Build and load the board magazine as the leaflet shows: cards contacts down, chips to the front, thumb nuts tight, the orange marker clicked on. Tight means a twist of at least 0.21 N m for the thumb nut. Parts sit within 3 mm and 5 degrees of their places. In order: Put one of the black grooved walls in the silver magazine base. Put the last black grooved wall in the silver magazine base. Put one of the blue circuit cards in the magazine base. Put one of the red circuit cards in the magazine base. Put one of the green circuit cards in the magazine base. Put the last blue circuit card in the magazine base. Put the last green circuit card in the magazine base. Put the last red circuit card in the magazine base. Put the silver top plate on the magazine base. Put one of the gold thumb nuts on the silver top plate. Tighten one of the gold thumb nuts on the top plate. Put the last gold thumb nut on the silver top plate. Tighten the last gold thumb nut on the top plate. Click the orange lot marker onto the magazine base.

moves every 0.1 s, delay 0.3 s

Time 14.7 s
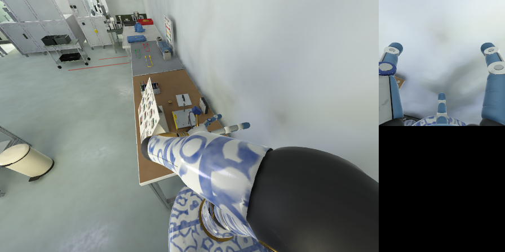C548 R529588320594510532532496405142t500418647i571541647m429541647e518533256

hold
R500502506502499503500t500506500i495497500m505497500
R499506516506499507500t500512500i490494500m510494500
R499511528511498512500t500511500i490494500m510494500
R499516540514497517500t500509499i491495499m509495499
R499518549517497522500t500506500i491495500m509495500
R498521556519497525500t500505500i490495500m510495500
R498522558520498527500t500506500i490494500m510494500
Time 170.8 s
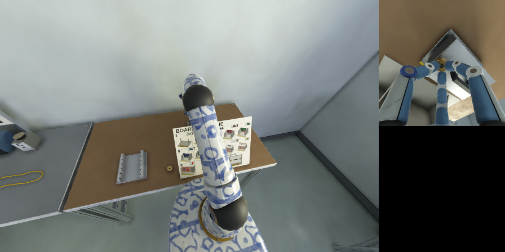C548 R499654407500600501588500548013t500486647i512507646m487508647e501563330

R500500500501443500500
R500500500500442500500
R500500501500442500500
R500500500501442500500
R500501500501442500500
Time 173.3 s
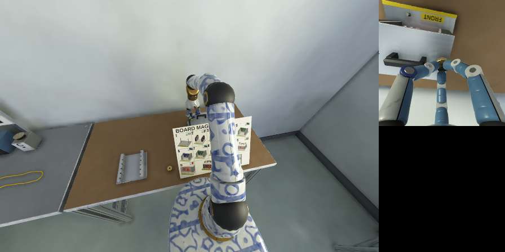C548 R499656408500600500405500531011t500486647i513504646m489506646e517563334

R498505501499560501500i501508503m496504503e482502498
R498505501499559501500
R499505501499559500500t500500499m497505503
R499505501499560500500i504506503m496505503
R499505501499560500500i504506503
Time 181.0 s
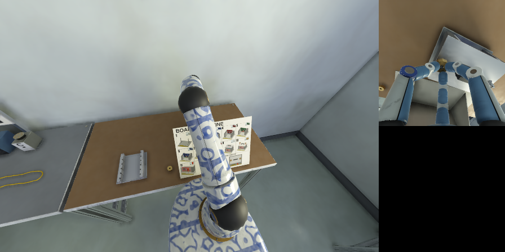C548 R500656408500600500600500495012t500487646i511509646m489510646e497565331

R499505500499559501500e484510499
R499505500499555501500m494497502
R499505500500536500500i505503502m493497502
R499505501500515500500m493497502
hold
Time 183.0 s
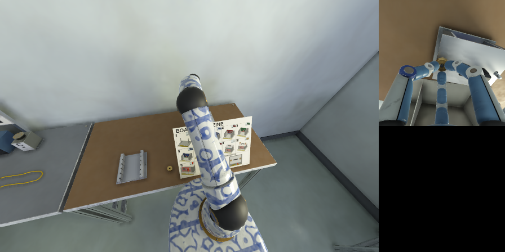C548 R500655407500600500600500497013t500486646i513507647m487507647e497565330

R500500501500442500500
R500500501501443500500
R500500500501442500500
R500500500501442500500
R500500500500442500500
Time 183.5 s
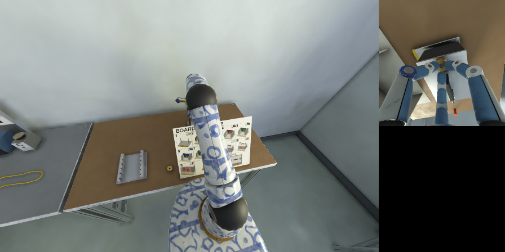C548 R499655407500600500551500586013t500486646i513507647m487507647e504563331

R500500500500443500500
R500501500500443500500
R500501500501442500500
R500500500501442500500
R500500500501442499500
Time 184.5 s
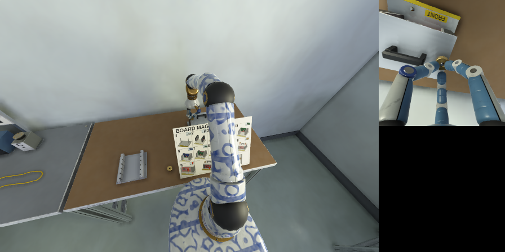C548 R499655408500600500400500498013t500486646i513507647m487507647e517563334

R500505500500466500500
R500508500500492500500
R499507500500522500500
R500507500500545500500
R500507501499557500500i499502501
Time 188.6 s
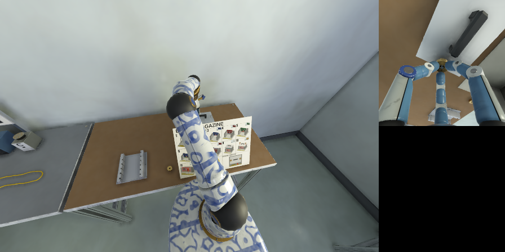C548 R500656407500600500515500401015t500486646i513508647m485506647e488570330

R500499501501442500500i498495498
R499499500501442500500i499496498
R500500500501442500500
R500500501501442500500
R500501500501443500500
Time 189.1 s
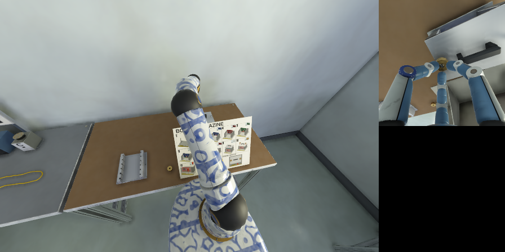C548 R500655407500600500578500438015t500486646i513509648m487508647e492566329

R500500500501443500500
R500500500501442500500
R500500501500442500500
R500500501500443500500
R500500500501443500500
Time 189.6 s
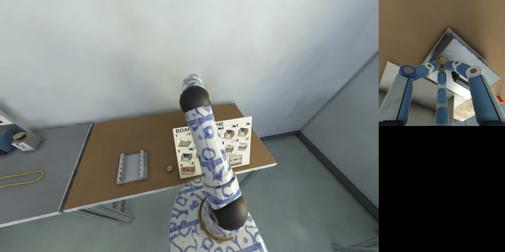C548 R499655407500600501592500538013t500486646i513507647m487508647e499564330

R500500500501442500500
R500500500501442500500
R500501500500442500500
R500500500500442499500
R500500500501442500500
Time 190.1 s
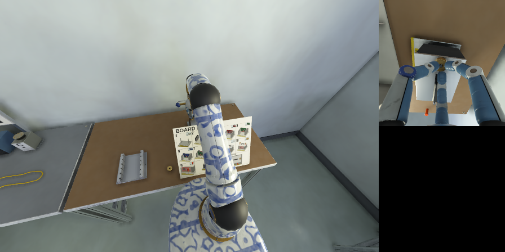C548 R499655408500600501511499599013t500486646i513507647m487508647e506562331

R500500500501442500500
R501500500500443500500
R500501501500442499500
R500501501501442500500
R500500500501442500500e509501502
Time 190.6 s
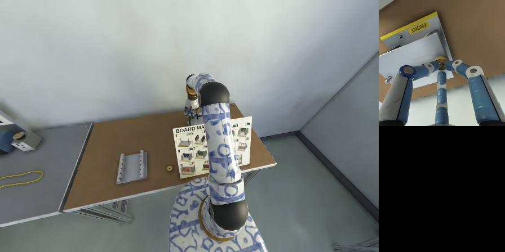C548 R499655408499600501418499558013t500486646i513507647m487508647e513562333

R501499499500443500500
R500500499500443499500
R501501500501446500500
R500505500501465500500
R500508500500491500500
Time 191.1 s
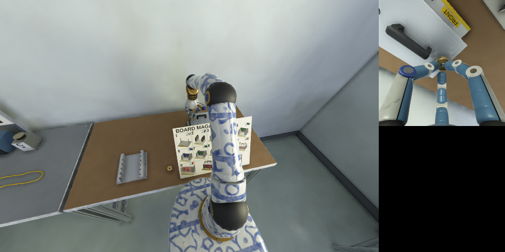C548 R499656408500600500410500457013t500486646i513507647m487508647e519563334

R500508500499522500500
R500507501499545500500
R500507501500556500500
R499507500500559500500i499502501
R499507500499559500500
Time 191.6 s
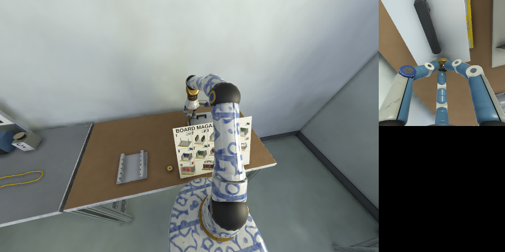C548 R499656408500600500433500426012t500486646i513506646m488507646e521564336

R499506501499559500500i498504502
R499506501499559500500
R499506501499559500500i498504501m500502501
R499506501499559500500t500505498i494501498m506499498
R499505501499559500500t500509496i490498495m511496495
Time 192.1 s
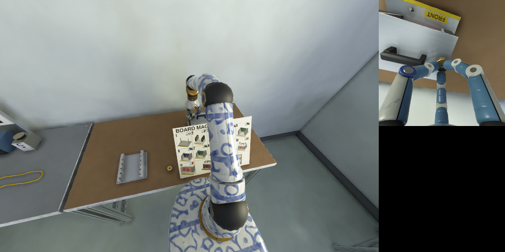C548 R499656408500600500402500519012t500485646i513504645m488505646e515563334

R499505500499559500500i490497495m510495495
R498504500500559501500m506496496
R498503501500559501500t500500501i505504503m493504503
R499503502500559500500
R499503502500559500500t500499501i505504503
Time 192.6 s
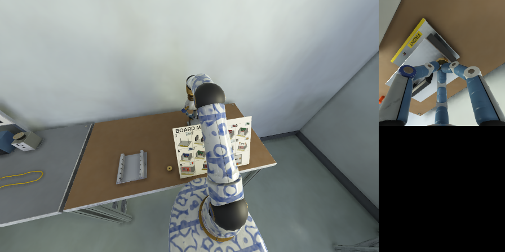C548 R499657408500600500468500595003t500486646i507504643m494503643e508563333

R499503502500555500500t500499501i504502502m494503503
R500499501500536500500t500499501i504503502m495503503
R500494501500515500500i504504503m495503503
R500493500m495502502
R500494500t500498499i502502500m497502500
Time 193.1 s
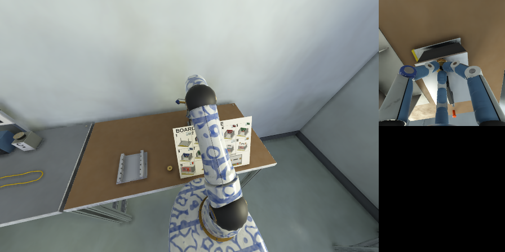C548 R499657408500600500565500576008t500486646i510505645m491506645e502564332

Rt500492499i506503499m494503499
Rt500487499i510506499m490506499
Rt500489500
hold
hold
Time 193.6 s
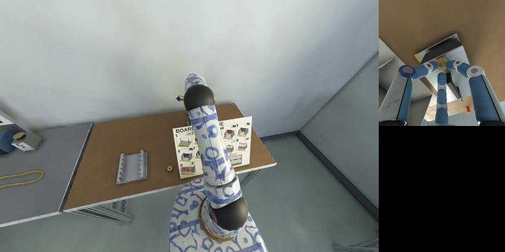C548 R499654407500600500575500567019t500483646i515509647m484509647e501563330

hold
Ri501500500
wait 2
R500504499500502500500e495502500
R500509498500503500500
R500512499500503500500
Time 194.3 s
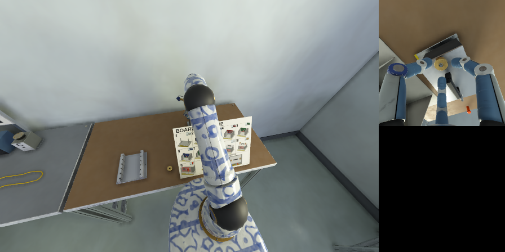C548 R499654407500600500575500566040t500472646i524514646m476514646e501563330

R501512500
R501507500
hold
hold
R500500500t500502500i498499500m502499500
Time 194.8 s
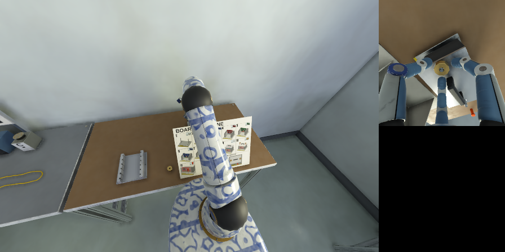C548 R500659407500600500577500564041t500472646i524514646m476514646e500565331

Rt500508500i493496500m507496500
Rt500503499i496498499m503498499
Rt500513495i484490493m516491493
Rt500503500i497498500m502499500
Rt500498501i501500501m498501501
Rt500509496i486492493m513493494
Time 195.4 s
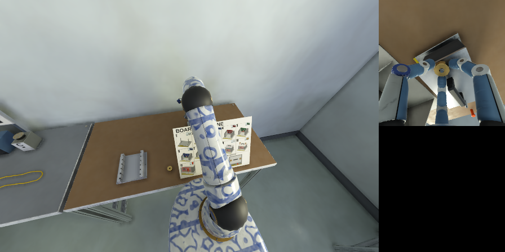C548 R500659407500600500577500564030t500477646i520511646m480512646e500565331

Rt500521489i472484481m527484482
Rt500521489m527484482
Rt500518491i477486485m523487486
Rt500519490i476486484m523487485
Ri476485483m524486484
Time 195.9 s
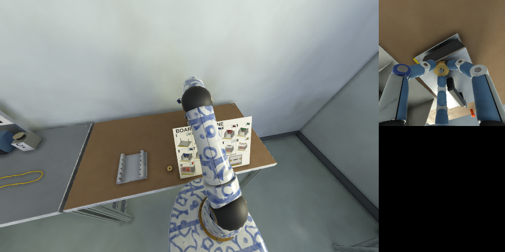C548 R500659407500600500577500564023t500480645i516510645m483510645e500565331

Rt500520490i475485483
Rt500520489i474484482m525485483
Rt500521489m526485482
R500499499i473483481
Rt500522488i473483480m527484481
Ri472483479m528484480
Rt500525486i469481476m531482477
Rt500526484i468480474m532481475
hold
R499499499500504500500
R499499499500511500500
R499499499499515500500
R500499500499517500500
R499499500500517500500
R499499499500517500500
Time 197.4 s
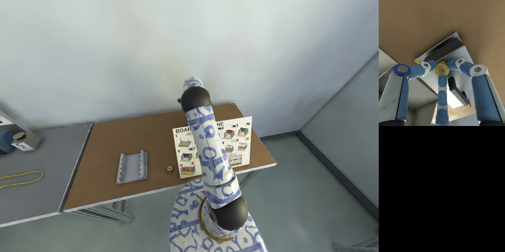C548 R499659407500600500583500555023t500480644i517510645m484511645e499565331

R499499499500517500500t500525485m530479475
R499499500500517500500
R499499500500516500500
R499499500500512500500
R499499499500510500500
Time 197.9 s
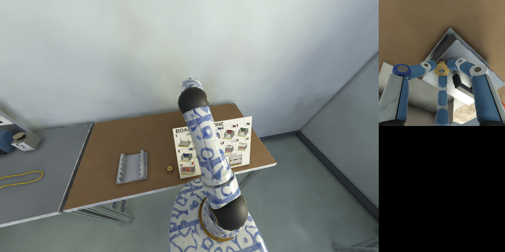C548 R500659407500600500596500527023t500480644i517509645m484511645e497565331

R499499500499509501500
R499499500499509501500
R499499500500509500500
R499499500500507500500
R499499500500503500500
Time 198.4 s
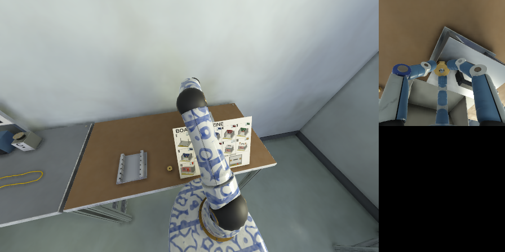C548 R500659407500600500600500507023t500480644i517509645m484511645e496566331

Ri466482474m529478475
hold
hold
R499499499500507500500
R499499499500513500500
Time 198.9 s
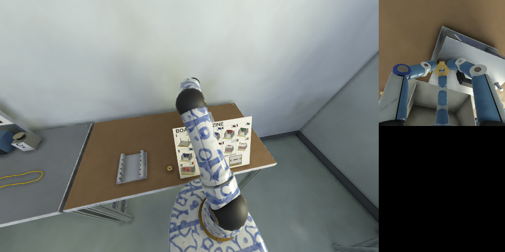C548 R500659407500600500600500499023t500480644i517509645m484511645e495566331

R499499500500512500500
R499499500500509500500
R499499500500507500500
R499499500500506501500
R499499500500506501500
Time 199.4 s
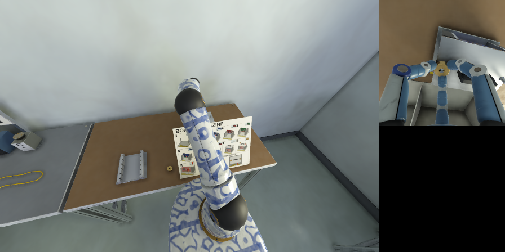C548 R500659407500600500599500485023t500480644i517510645m484510645e494567331

R499499500500506500500
R499499500500504500500
hold
hold
Rt500513494i481490490m516487490
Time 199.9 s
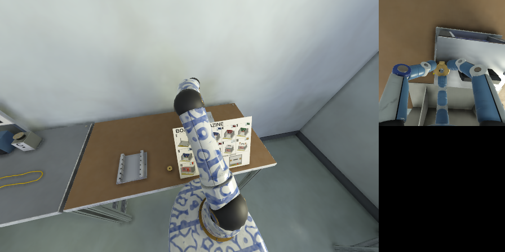C548 R500659407500600500597500474023t500480644i517509645m484511645e494567330

Rt500501500i499500500m501500500
Rt500499500i501500500m499500500
Rt500499500i501501500m499500500
Rt500498499i500500499m499500499
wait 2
Rt500501500m500499500
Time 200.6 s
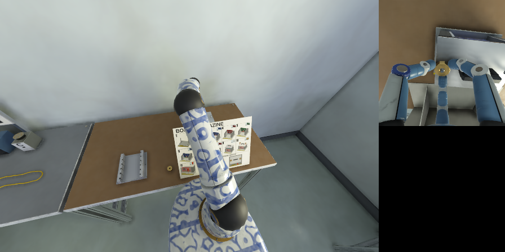C548 R500659407500600500596500473028t500478645i519511646m482513645e494567330

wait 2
R500499499500486500500m500499500
R500499499500471500500
R500500500500465500500
R500500500501465500500
R500499500501464500500
R501499500500467500500m501500500
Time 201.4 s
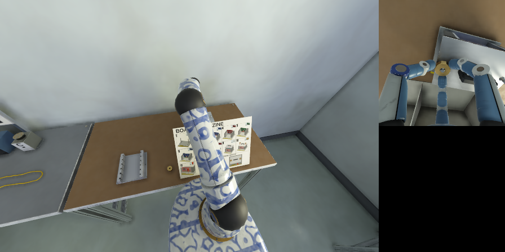C548 R499659407500600500600500493029t500478644i520512645m481512645e495566331

R500500500500479500500
R500500500
hold
hold
Rt500498502i502501501m499499501
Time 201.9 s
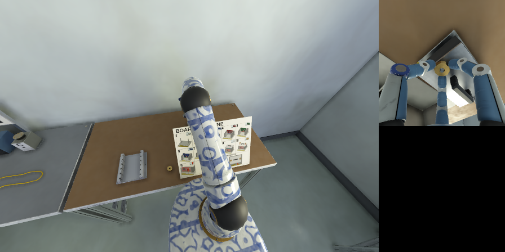C548 R499659407500600500588500548029t500478644i520511645m481512645e499565331

Rt500500502m501498501
Rt500501502
Rt500503501i501501501m503498501
Rt500501500m501500500
Rt500509496i488493495m512493494
Rt500514493i481489490m518489489
Ri483490491
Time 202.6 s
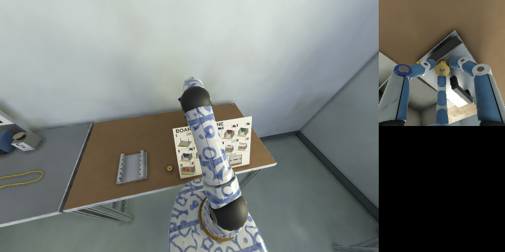C548 R499659407500600500587500549029t500479647i522512647m481511647e499565331

Rt500515493i482490490m521488488
Rt500518491i478488487m524486485
Rt500519489i477487485m525485483
hold
Rt500519490i477487486
R500499500500501500500
R500499500500507500500
R500499500500513500500
R500499500500516500500
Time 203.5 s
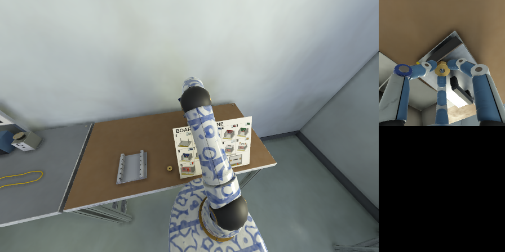C548 R499659407500600500587500549024t500481645i518510645m483510646e499565331

R500499500500516500500t500521488i472488483m527481480
R500499500500517500500t500524486i468487479m529478476
R500499500500517500500t500527484i465486476m531476473
R500499500500517500500
R500499500500516500500
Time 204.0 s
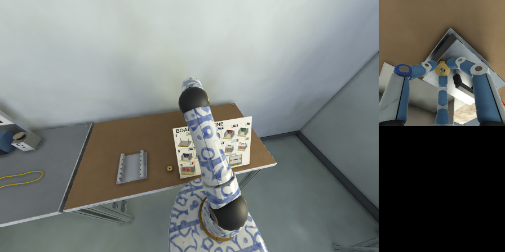C548 R499659407500600500596500527023t500481645i519508645m484512645e498565331

R500499500499514500500i465487476
R500499500499512500500
R500499501500510500500i464488475m530474473
R500498501501510500500
R500498500500510500500t500526484i463489475m529473473
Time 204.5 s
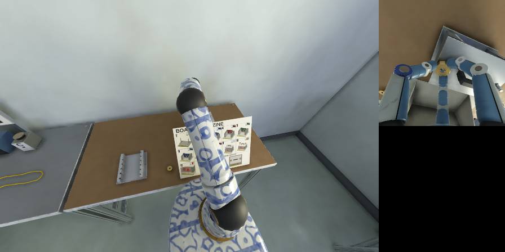C548 R499660407500600500600500499023t500482645i520507645m485512645e496566331

R500499500500509500500
R500499501500506500500
hold
hold
R500499500500504500500i463489475
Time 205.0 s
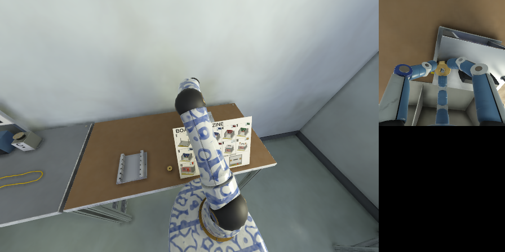C548 R499659407500600500599500483023t500482645i519508645m484509645e495566331

R500499500500506500500
R500499500500507500500
R500499500500506500500
R501499500500504500500
Ri462490475m531476472
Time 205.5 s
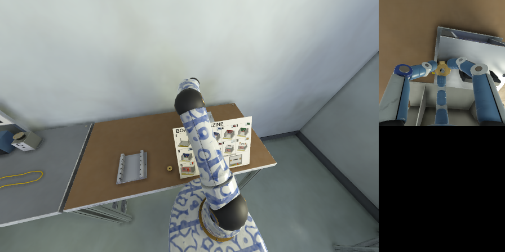C548 R499659407500600500598500478023t500482645i519508645m483509645e494567331

hold
hold
Rt500514493i480492490m518487488
Rt500501500i500499500m501500500
R500499500t500499500i501500500m500501500
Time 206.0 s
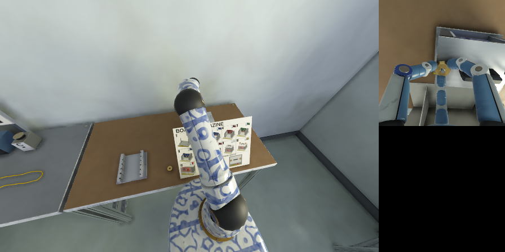C548 R499659407500600500597500474023t500482645i519509645m483508645e494567331

Rt500499500i501501500m499501500
Rt500499499m499500499
Rt500498499i501501499m498500499
hold
Ri501501500m499500500
Ri500501501m498501501
Rt500498501i500502501m498502501
Rt500497502i500502501m498502501
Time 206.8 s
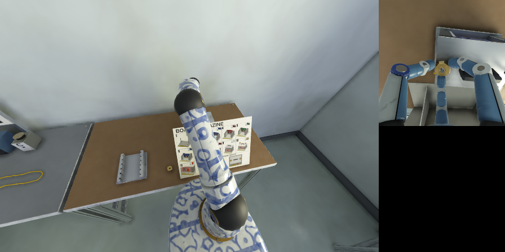C548 R499659407500600500596500473031t500477645i523510645m480510645e494567331

Ri501502501m498502501
Rt500498501i501502501
R500499500500492500500
R500499500500478500500t500499500
R501500500501467500500
R501500500501463500500
R500499500500463500500
R500499500500463500500e506498501
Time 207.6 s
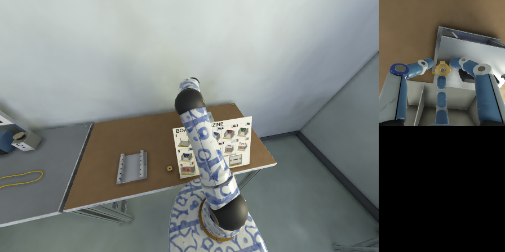C548 R499659407500600500599500488037t500474647i523513647m477513647e495566331

R500500500500471500500
R501500500500486500500
hold
hold
hold
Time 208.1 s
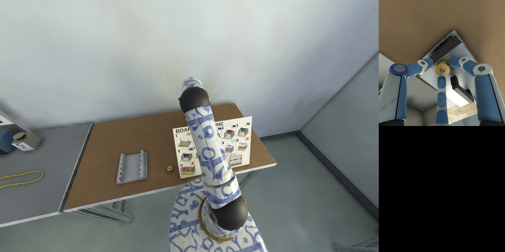C548 R499659407500600500587500550037t500473647i523513647m477513647e499565331

Rt500505500i495498500m504498500
hold
Rt500505500i495497500m504498500
Rt500505500i496497500m505498500
Rt500505498i493496497m506497497
Rt500513494i483490490m517490491
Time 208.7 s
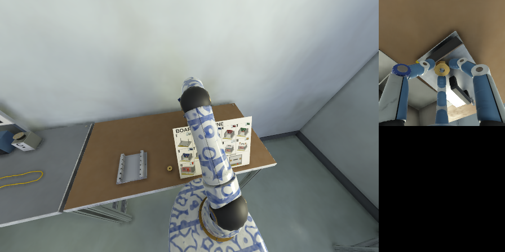C548 R500659407500600500585500552030t500478647i520512647m480511647e499565331

Rt500520489i474485483m525485484
Rt500519490i476486484m523486485
Rt500520490i475485484m524486484
Rt500520489i475485483m525485483
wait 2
R500499500500502500500
R500499500500504500500
R500499500500506500500
R500499500500508501500
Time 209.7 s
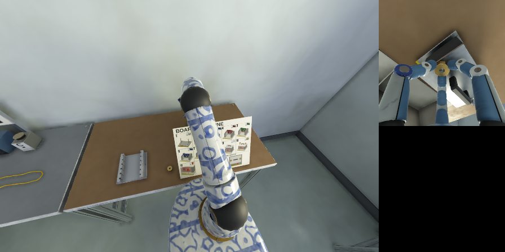C548 R500660407500600500585500552023t500481646i517511646m483510646e499565331

R500499500500509501500t500522487i471483479m527482480
R500499500500510500500t500525485i468482476m529480477
R499499500500510500500t500528483i464481472m531478474
R499499500500509500500i464482472
R499498501500509500500i463483472m530477474
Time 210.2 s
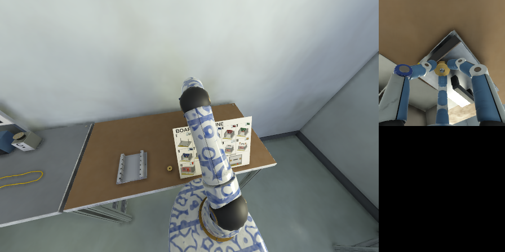C548 R499660407499600500591501542023t500481646i518509646m484511645e498565331

R499498501500509500500i462484472
R500499501500510500500
R500499500500509500500
R500498500500506500500i462487473m529474474
hold
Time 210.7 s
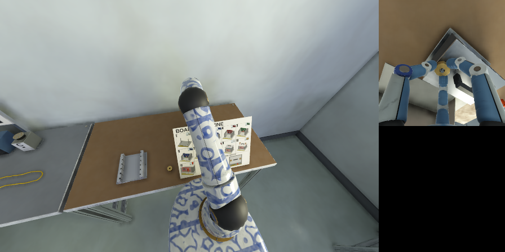C548 R499660407500600500596500527023t500481645i519507646m485512645e497566331

Ri461488472m528472473
hold
Ri461489472
Ri461490472m527471473
hold
hold
Rt501527483i460491472m527470473
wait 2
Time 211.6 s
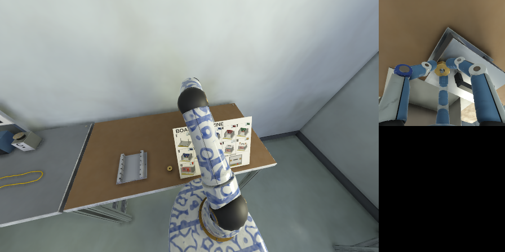C548 R500660407500600500598500519023t500481645i518506645m485513645e497566331

R500497500500503500500
R500497500500506500500t501527483i460492472m527469472
R500498500500507500500
R500498499500508500500
R500498499500508500500t501527483i460493472m526468472
R500498499500507500500
hold
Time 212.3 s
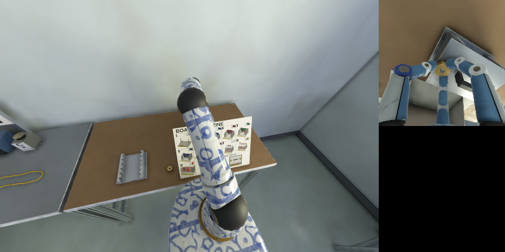C548 R499660407500600500599500512023t500481645i518507645m485513645e496566331

Rt501527484i459494472m527468472
R500498499500502500500
Rt501527484i459495472
Rt501527483
R500498499t501521489i467492479m525476479
